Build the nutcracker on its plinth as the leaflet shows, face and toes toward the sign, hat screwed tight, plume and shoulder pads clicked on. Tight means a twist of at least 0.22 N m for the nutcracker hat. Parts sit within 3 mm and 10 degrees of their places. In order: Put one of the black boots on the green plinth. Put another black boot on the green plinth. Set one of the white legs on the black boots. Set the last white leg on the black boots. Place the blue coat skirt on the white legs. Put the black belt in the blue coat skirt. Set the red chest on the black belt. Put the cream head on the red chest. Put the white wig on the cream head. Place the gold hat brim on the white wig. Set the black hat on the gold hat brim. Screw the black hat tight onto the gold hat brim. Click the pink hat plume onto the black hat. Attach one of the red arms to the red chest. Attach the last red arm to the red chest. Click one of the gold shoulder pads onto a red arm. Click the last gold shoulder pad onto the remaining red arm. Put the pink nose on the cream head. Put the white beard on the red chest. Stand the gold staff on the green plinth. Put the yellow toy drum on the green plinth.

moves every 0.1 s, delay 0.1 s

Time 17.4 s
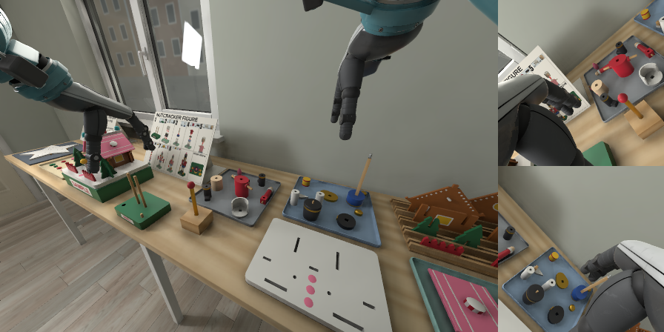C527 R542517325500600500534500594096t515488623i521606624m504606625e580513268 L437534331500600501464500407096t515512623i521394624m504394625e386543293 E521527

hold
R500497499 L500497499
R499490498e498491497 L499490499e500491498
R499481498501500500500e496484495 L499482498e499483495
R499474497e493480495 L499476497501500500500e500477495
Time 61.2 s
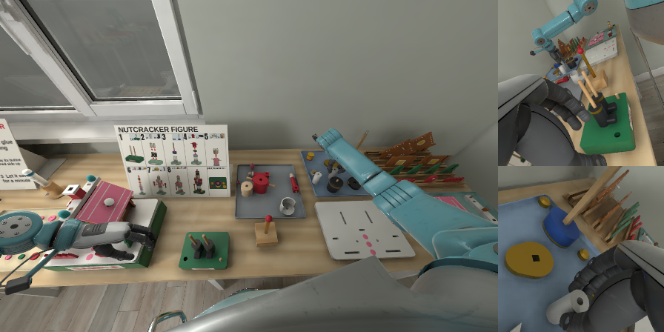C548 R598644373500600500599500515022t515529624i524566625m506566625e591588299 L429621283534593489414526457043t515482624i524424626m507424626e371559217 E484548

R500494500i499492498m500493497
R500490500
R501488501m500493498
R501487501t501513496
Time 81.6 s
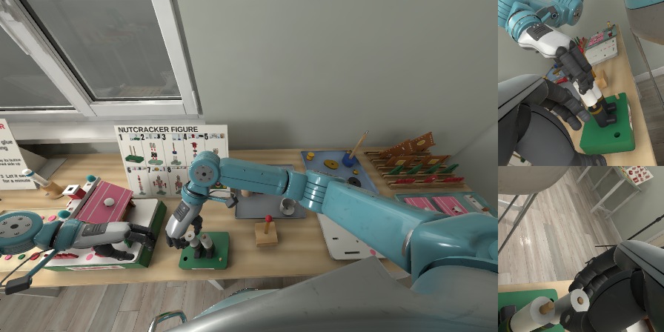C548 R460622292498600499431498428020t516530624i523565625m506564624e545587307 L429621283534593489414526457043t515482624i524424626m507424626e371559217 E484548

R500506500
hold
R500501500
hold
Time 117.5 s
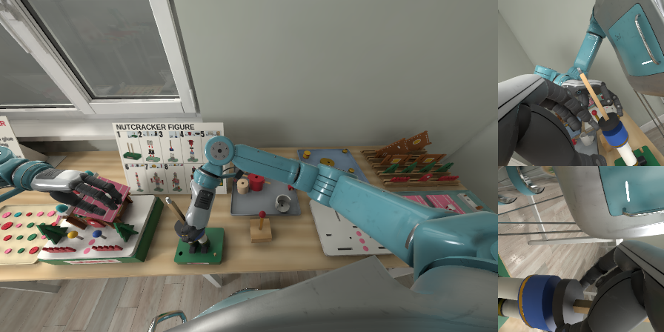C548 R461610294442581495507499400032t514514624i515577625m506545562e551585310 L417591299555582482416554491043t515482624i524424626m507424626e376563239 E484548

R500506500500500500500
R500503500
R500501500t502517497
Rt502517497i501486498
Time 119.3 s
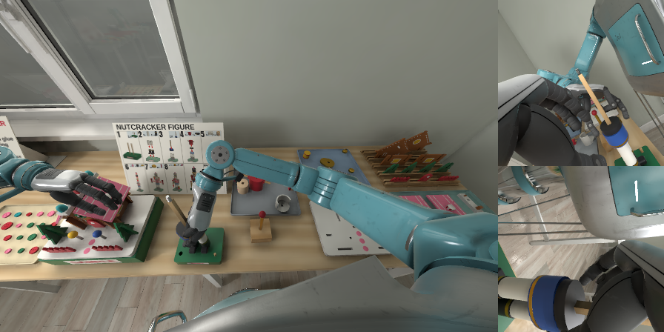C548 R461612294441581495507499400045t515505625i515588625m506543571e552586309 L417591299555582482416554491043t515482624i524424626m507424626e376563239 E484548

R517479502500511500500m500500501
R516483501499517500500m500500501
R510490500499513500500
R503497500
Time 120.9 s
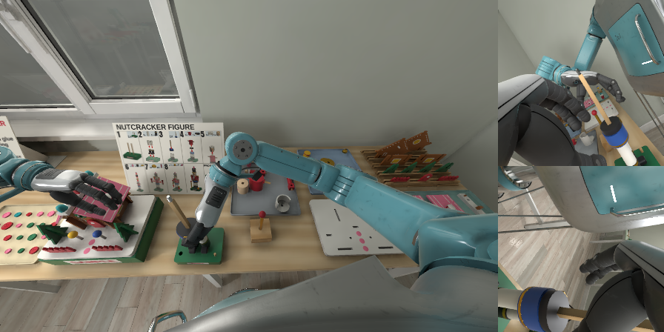C548 R468603295442581506488498401096t515489623i524606624m506601626e562585310 L417591299555582482416554491043t515482624i524424626m507424626e376563239 E484548

R505498502500507500500t500512502i500493501m500493500
R513496505500517500500t500516501i500488501m500488500
R519494508500524500500t500514501i500488500m500488500
R521492510500528500500t500503500i500490500m500489500
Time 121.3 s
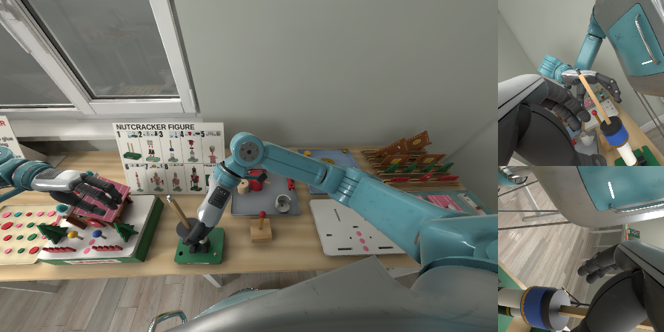C548 R471602297443581512477498403084t515499625i524597626m506598626e567586309 L417591299555582482416554490043t515482624i524424626m507424626e376563239 E484548

R521492511499529500500t500503500i500497500m500495500
R520494511499529500500t500501500i500501500m500500499
R519496513499529500500t500510500i500498500m500499500
R518499515500530500500t500501500i500498500m500498500
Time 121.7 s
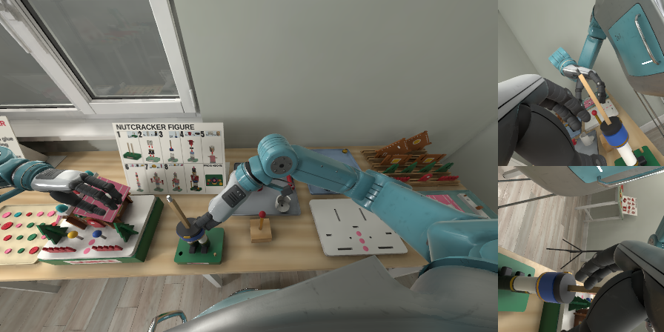C548 R479599301451581532443498418069t515504625i524589626m506589626e581586305 L417591299555582482416554490043t515482624i524424626m507424626e376563239 E484548

R517502518500530500500t500505500i500497500m500495500
R515503519499529500500t500497500m500499500
R513505520499529500500
R511507521500530500500
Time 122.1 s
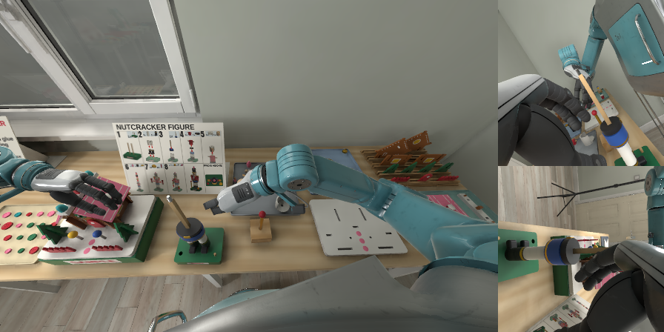C548 R488600310472582550411497455062t515509625i524587626m506586625e587589300 L417591299555582482416554490043t515482624i524424626m507424626e376563239 E484548

R510508521500530500500
R509509522500529500500
R508510523500529499500
R508511523499530499500
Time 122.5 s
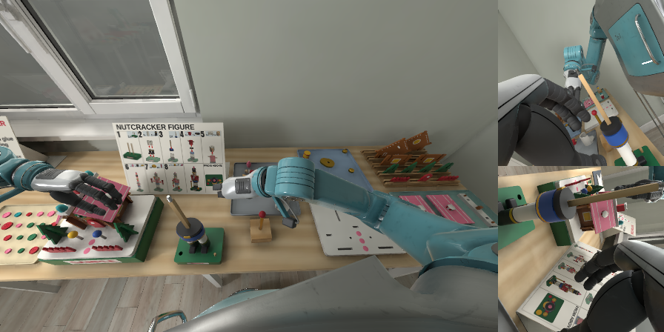C548 R493603320496582557400497497065t515507625i524587626m506587625e583595296 L417591299555582482416554491043t515482624i524424626m507424626e376563239 E484548

R507511523499530499500
R506512523500529499500
R506512523500529499500
R506512523500529500500
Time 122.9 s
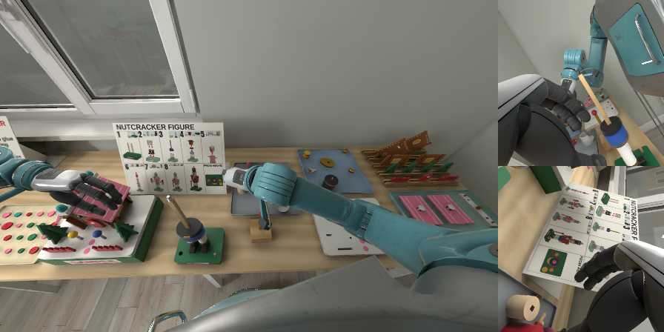C548 R497607330521583552408498540065t515507625i524587626m506587625e574600293 L417591299555582482416554491043t515482624i524424626m507424626e376563239 E484548

R506512524500529500500
R506512525500529499500
R506512525500530499500
R506512524499529499500
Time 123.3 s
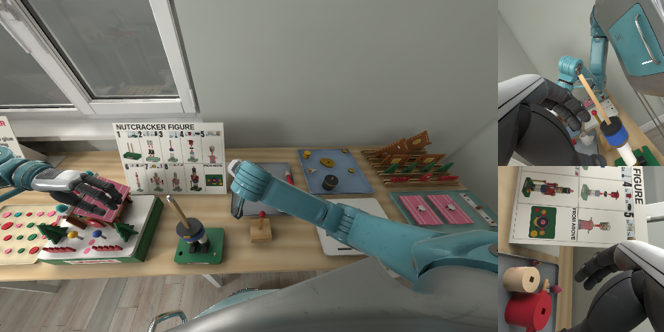C548 R501612339538583540430498572065t515507625i524587626m506587625e562602292 L417591299555582482416554491043t515482624i524424626m507424626e376563239 E484548

R507512524499529499500
R507513525500529500500
R507514524500529500500
R507514524500529500500
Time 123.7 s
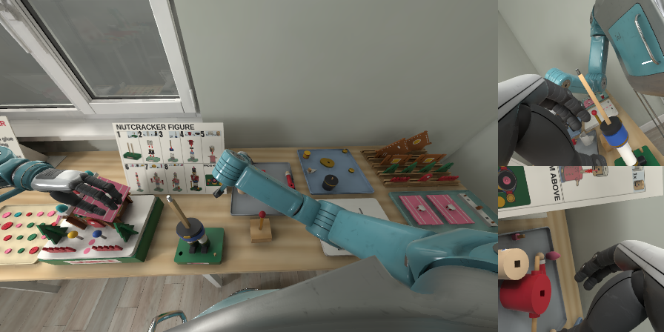C548 R505618350553583516473499596065t515507625i524587626m506587625e550601294 L417591299555582482416554491043t515482624i524424626m507424626e376563239 E484548

R506516521499528500500e471482511
R505519518499528500500e475477516
R503521513500524500500e479477516
R502522506500519500500e483482511
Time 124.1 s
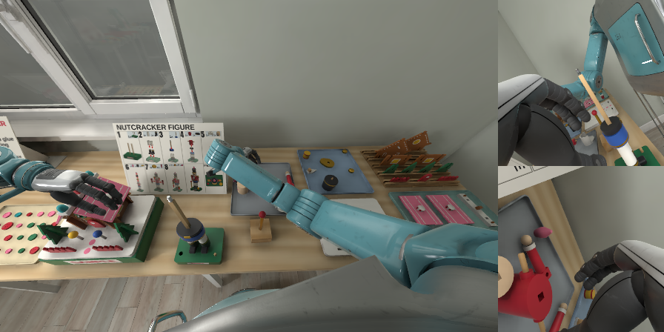C548 R508624358555583494511500599065t515507625i524587626m506587625e538594298 L417591299555582482416554491043t515482624i524424626m507424626e376563239 E484548

R500515502500512500500e489489505
R500506500e495496502
hold
hold
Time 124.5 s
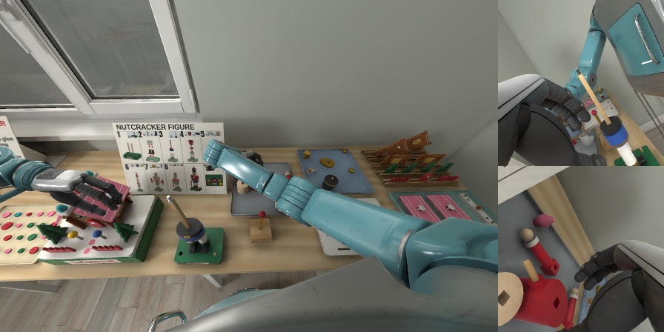C548 R509631359553583480535500594065t515507625i524587626m506587625e532588301 L417591299555582482416554491043t515482624i524424626m507424626e376563239 E484548

hold
hold
R499512500e500499501
R499525500e500497502
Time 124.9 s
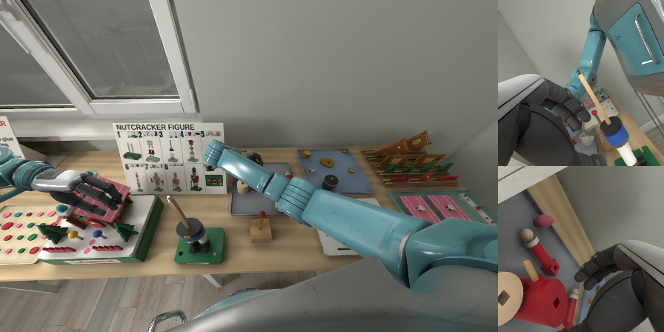C548 R508632359553583480535500594065t515507625i524587626m506587625e532588301 L417591299555582482416554491043t515482624i524424626m507424626e376563239 E484548

R500528500e498497502
R501525501e496497501
R500519500e496497500
R500513500e497498500
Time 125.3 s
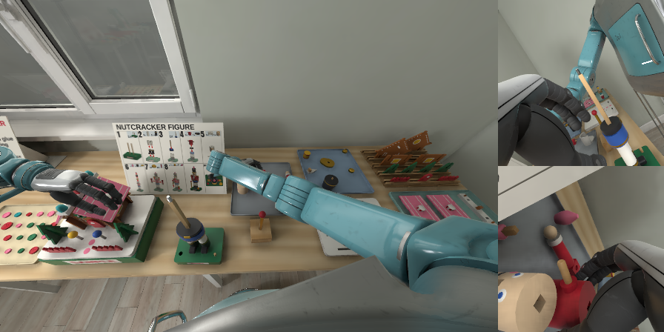C548 R509643359553582480535500594065t515507625i524587626m506587625e531587302 L417591299555582482416554490043t515482624i524424626m507424626e376563239 E484548

Re499499500
R499502500t500501500i500499500m500497500
Rt500506500i500493500m500492500
R500501500t500510500i500489500m500488500
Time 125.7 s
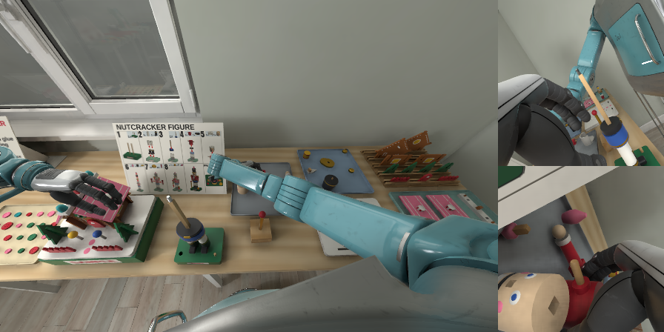C548 R508646359553583480535500594064t515507625i524587626m506586625e530586302 L417591299555582482416554491043t515482624i524424626m507424626e376563239 E484548

Rt500510500i500489500m500488500
Rt500509500i500495500m500495500
Rt500498500i500495500m500501500
Rt501505499i500497499m500497499
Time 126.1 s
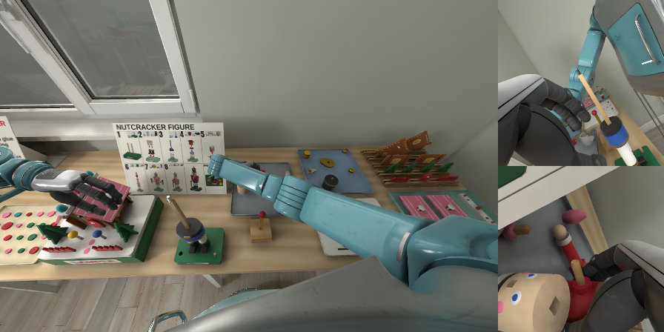C548 R508646360553583480535500594046t515515625i524576626m506576626e530586302 L417591299555582482416554490043t515482624i524424626m507424626e376563239 E484548

R500497500t501513498i500493499m500492498e504498503
R500494500t502521496i499492498m500490497e506497505
R500490500i499491498e506497505
R500488500t501521496i499489498m500489497e507497505
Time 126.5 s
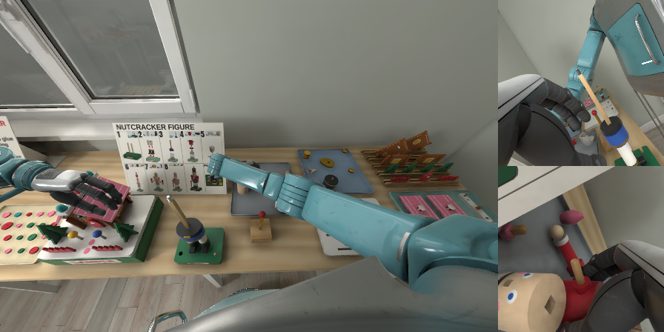C548 R508645359553583481535500594044t515516625i524575625m506575625e531586303 L417591299555582482416554490043t515482624i524424626m507424626e376563239 E484548

R500486500e507496506
R500487500e506496506
R500492500e503497503
hold
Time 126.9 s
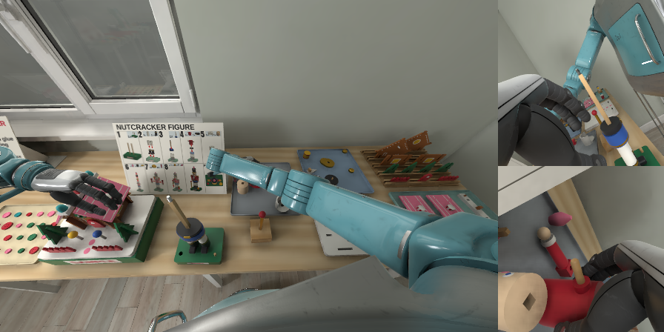C548 R508639359553583481535500594044t516516624i524575625m507575625e534584305 L417591299555582482416554490043t515482624i524424626m507424626e376563239 E484548

hold
hold
R499489500500491500500
R498477499500482500500
R498470495500476500500
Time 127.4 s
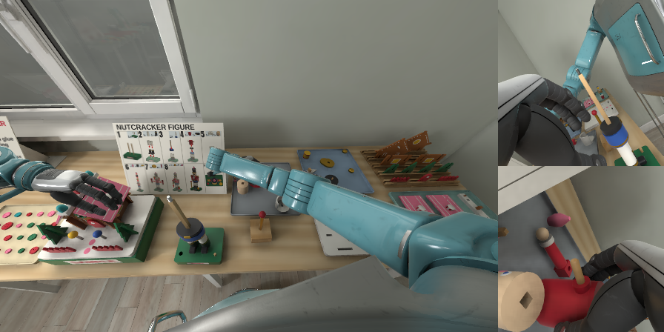C548 R508637360553583483530500595044t516516624i524575625m507575625e537585306 L417591299555582482416554490043t515482624i524424626m507424626e376563239 E484548

R497468491500473500500
R493468487500471499500
R490470484500471499500e529493508
R488471481499471500500
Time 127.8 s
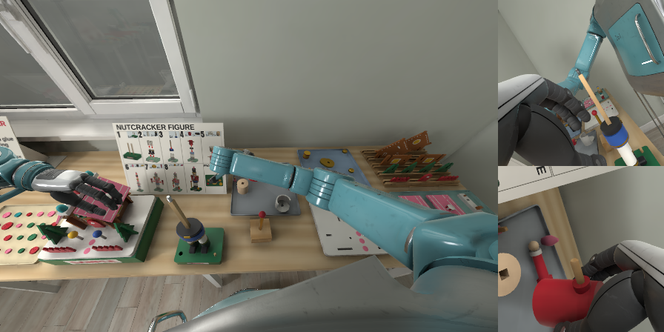C548 R506624357556583506491499600044t516516624i524575625m507575625e552586309 L417591299555582482416554490043t515482624i524424626m507424626e376563239 E484548

R488472480499471500500
R487474480499472500500
R486474480500472499500
R486474479500471499500
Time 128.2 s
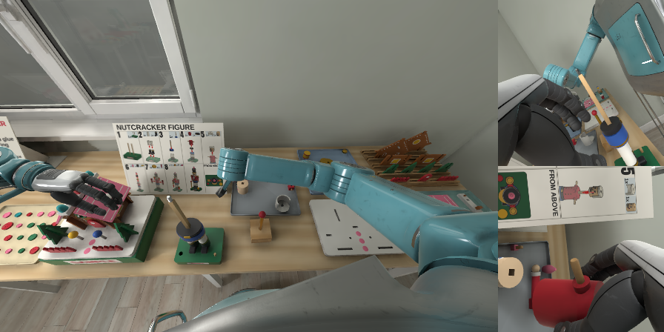C548 R501612349548583528450500587044t516516624i524575625m507575625e562583312 L417592299555582482416554490043t515482624i524424626m507424626e376563239 E484548

R486475479499471500500
R486475479499471500500e515486507
R486475479499471500500e514484507
R486476479499471500500e513485506
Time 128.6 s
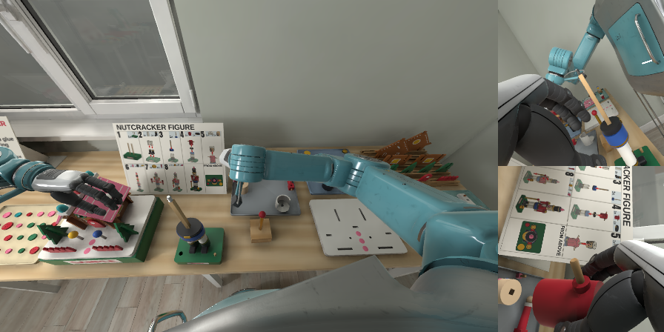C548 R494601341533582546418500557043t516516624i524575625m507575625e568578314 L417591299555582482416554490043t515482624i524424626m507424626e376563239 E484548

R487476479500471500500e512485506
R487475479500472500500
R486475479499472500500
R485476479499471500500
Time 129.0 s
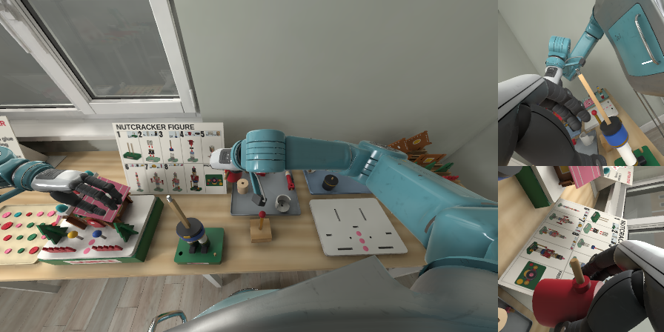C548 R488591331511582556402501518044t516516624i524575625m507575625e574571317 L417591299555582482416554490043t515482624i524424626m507424626e376563239 E484548

R486477480499471500500
R486477481499471500500
R486477481499471501500
R485477480499471501500
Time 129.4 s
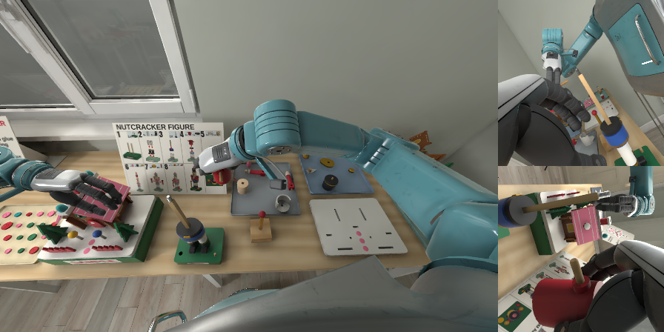C548 R481581322487582555403502475043t516516624i524575625m507575625e575564319 L417591299555582482416554491043t515482624i524424626m507424626e376563239 E484548

R485478480499471500500
R485478480500471500500
R485478481500471500500
R484478480499471500500
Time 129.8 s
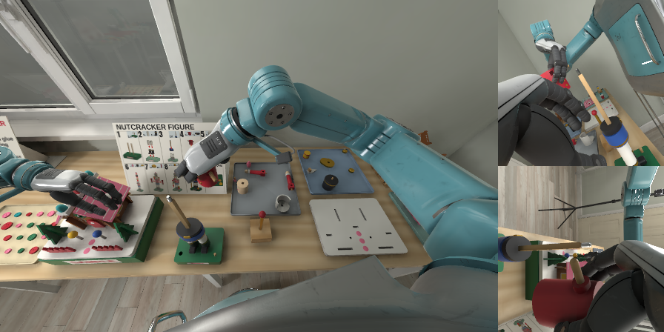C548 R474571313465583544423501436043t516516624i524575625m507575625e572559322 L417591299555582482416554491043t515482624i524424626m507424626e376563239 E484548

R484479479499471500500
R484480479500471500500
R484481479500471500500
R484485480500471500500
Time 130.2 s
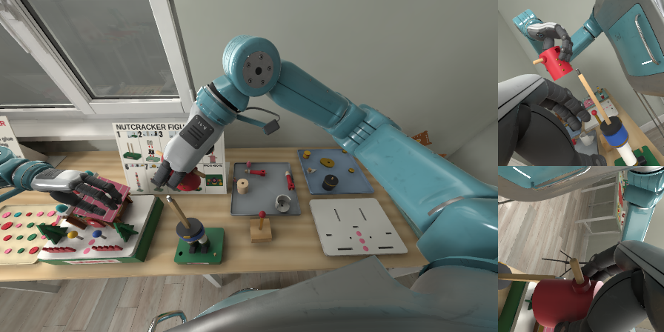C548 R467562303450583525457501410043t516516624i524575625m507575625e560555324 L417591299555582482416554491043t515482624i524424626m507424626e376563239 E484548

R484492482500473500500
R489504489500479500500
R496514496500485500500
R500512500500492500500
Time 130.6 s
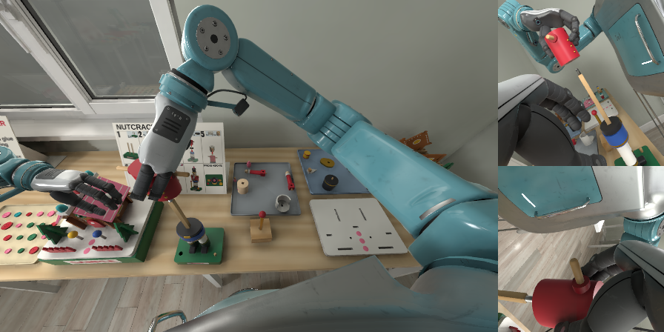C548 R461558295444583505492501400043t516516624i524575625m507575625e546553323 L417591299555582482416554491043t515482624i524424626m507424626e376563239 E484548

hold
hold
hold
R501501500500499500500
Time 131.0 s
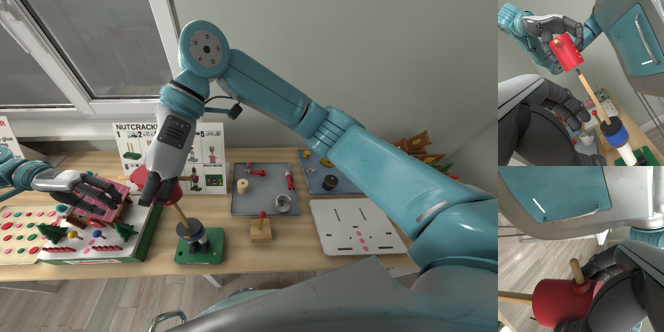C548 R461562294444583499502501400043t516516624i524575625m507575625e545555322 L417591299555582482416554491043t515482624i524424626m507424626e376563239 E484548

R501502501500498499500
R501503501
R500502500
R500503500
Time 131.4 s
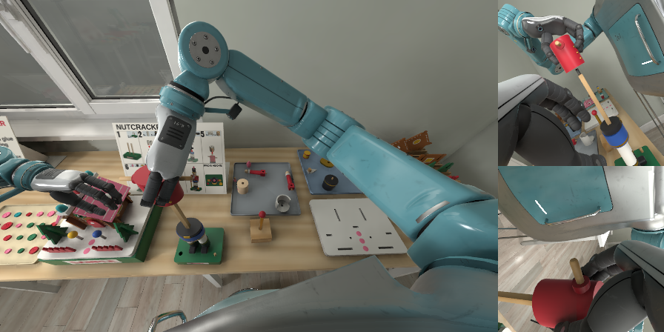C548 R461563295445583498503500400043t516516624i524575625m507575625e545555322 L417591299555582482416554490043t515482624i524424626m507424626e376563239 E484548

R500503500
R500503500
R500503500
R501504500
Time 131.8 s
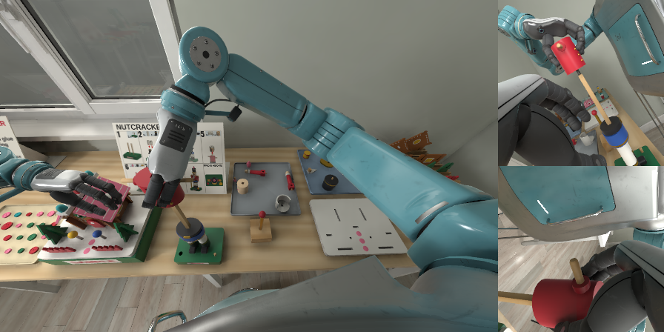C548 R461564295445584498504501400043t516516624i524575625m507575625e545556322 L417591299555582482416554490043t515482624i524424626m507424626e376563239 E484548

R501504500
hold
hold
hold
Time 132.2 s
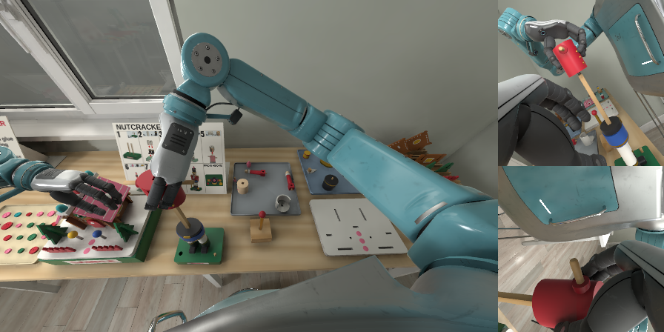C548 R461566295445584498504501400043t516516624i524575625m507575625e545557322 L417591299555582482416554490043t515482624i524424626m507424626e376563239 E484548

R499502500
R499504500500499500500
R499504500
R500503500
R500503501500498500500
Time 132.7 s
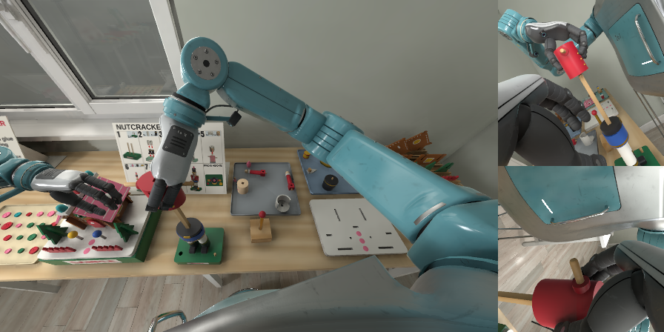C548 R461567295445584498504500400043t516516624i524575625m507575625e545558321 L417591299555582482416554490043t515482624i524424626m507424626e376563239 E484548

R500502501500497500500t500520496
R500502500500497500500
R500501499500499500500
R500501499500504500500
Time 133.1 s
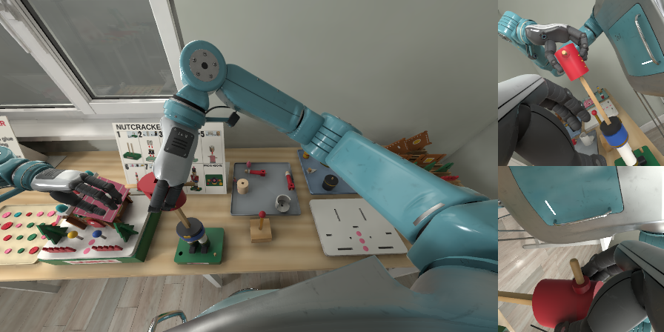C548 R461568295445584496508500400044t515516624i524575625m507575625e545558321 L417591299555582482416554491043t515482624i524424626m507424626e376563239 E484548

R500500499500507500500
R501500500500503500500
R500501500500499500500
R499502500500498500500
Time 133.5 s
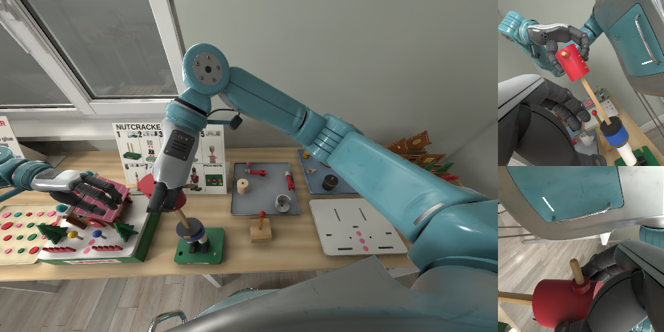C548 R461569295445584499502500400044t515516624i524575625m507574625e546559321 L417591299555582482416554491043t515482624i524424626m507424626e376563239 E484548

R499503500
R500502500
hold
hold
